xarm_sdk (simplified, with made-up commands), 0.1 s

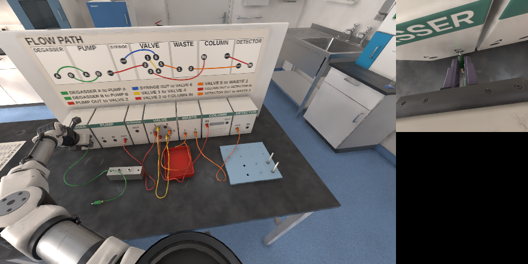R 850 457 60, 50 0 -87, 0 -100 0, 11. Base. Head -8 44. Camera 251 -12 660, 71 -10 -69, -14 -99 0
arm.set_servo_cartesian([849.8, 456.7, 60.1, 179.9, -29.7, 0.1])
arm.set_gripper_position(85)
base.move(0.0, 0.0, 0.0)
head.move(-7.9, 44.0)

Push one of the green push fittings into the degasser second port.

arm.set_servo_cartesian([859.4, 456.4, 60.0, 180.0, -30.0, 0.2])
arm.set_gripper_position(0)
